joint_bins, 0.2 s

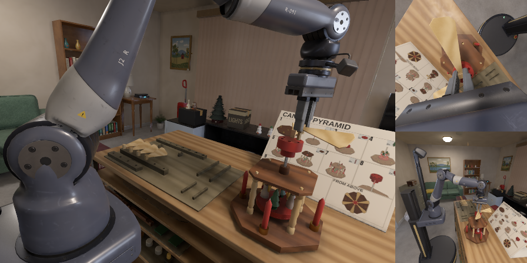R joints 35 36 60 -1 85 81, 482 -300 1174, -2 -1 -100, -90 44 1, 11. Torso joints 589. Base. Camera -52 -377 1287, 77 57 -30, 61 -79 7

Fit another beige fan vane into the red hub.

128 128 131 128 124 128 22 128 128 128 128
